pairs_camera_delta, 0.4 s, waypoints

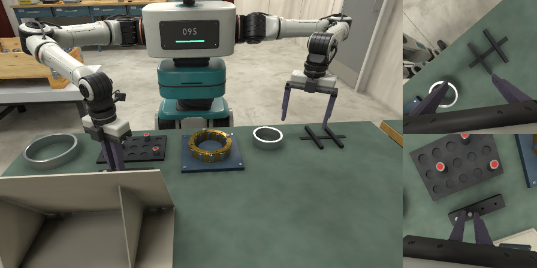R -254 99 772, 2 84 55, 89 23 -39, 22. L 353 -47 888, 2 84 54, 89 24 -39, 122. Base. Camera 1405, -2 -84 -55

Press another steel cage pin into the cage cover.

R: position x=+0 y=+4 z=+3 rotation rx=-0.1 ry=+0.0 rz=+0.0 | L: position x=+0 y=+0 z=+0
